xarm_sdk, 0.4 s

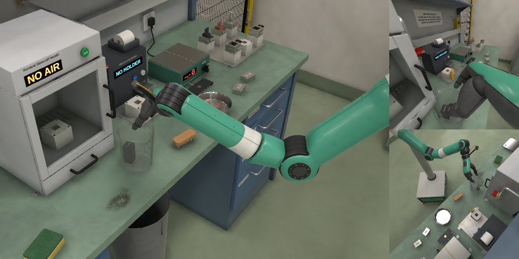R 427 646 195, 26 50 -83, 89 -46 0, 34, tips 21 21 154, 22 95 155, 9 55 90. Camera -631 689 973, 77 -15 -61, -17 -99 4
arm.set_servo_cartesian([427.0, 646.5, 194.9, -179.8, -34.4, 62.5])
arm.set_gripper_position(240)
arm.move_thumb(21.1, 21.2, 153.6)
arm.move_index(21.5, 95.1, 154.9)
arm.move_middle(8.7, 55.3, 89.9)

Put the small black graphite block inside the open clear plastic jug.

arm.set_servo_cartesian([412.9, 619.4, 241.9, -180.2, -34.7, 62.7])
arm.set_gripper_position(512)
arm.move_thumb(21.2, -5.6, 153.5)
arm.move_index(21.3, 123.5, 155.0)
arm.move_middle(8.7, 54.3, 92.9)
